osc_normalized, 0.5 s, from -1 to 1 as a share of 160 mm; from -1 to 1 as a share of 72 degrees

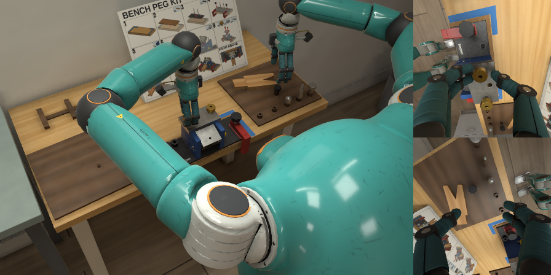R 515 -307 142, 0 0 -100, -93 38 0, 76, tips 0 -47 146, 12 46 147, -12 46 147. L 498 35 127, -1 0 -100, 97 -24 -1, 31, tips 0 24 146, 12 -24 147, -12 -23 147. Base. Camera -182 425 934, 54 -37 -75, -53 -85 3

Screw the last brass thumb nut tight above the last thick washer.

[0.000, 0.000, 0.000, 0.000, 0.000, 0.000, -0.22, 0.000, 0.000, 0.000, 0.000, 0.000, 0.000, 0.000, 0.000, 0.000, 0.001, 0.011, -0.002, 0.007, -0.002, 0.822, 0.50, 0.000, 0.000, 0.000, 0.000, 0.000, 0.000, 0.000, 0.000, 0.000, 0.000, 0.000, 0.000]
